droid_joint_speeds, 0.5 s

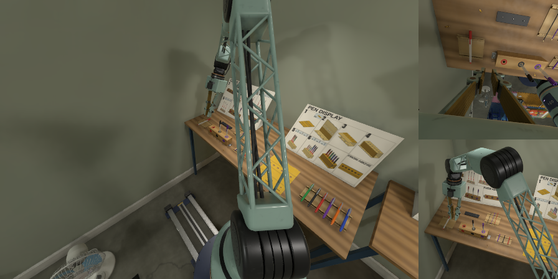R joints 36 43 86 17 65 45, 733 -393 147, -2 34 -94, -100 -1 1, 20. Torso joints 7. Camera 45 157 684, 58 -47 -67, -63 -78 0

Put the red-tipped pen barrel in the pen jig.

[0.12, 0.47, -0.65, 0.32, 0.64, -0.12, 0.88, 0.000]
